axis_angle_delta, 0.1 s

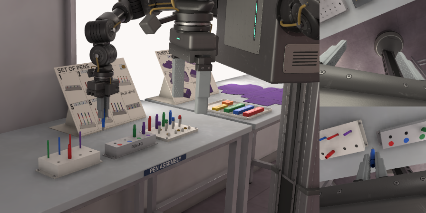R 444 -393 1023, 0 0 -100, -83 -55 0, 11. L 435 414 1270, 0 0 -100, 0 -100 0, 110. Base. Camera 730 1197 1465, -29 -93 -25, -96 29 3

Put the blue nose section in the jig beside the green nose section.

right position: -5.0 -3.4 0.0; rotation: 0.31 0.95 -0.08 0.3; gripper: 0.0
left position: 0.0 -0.1 0.1; rotation: 0.74 -0.67 -0.05 0.1
base: 0.0 0.0 0.0
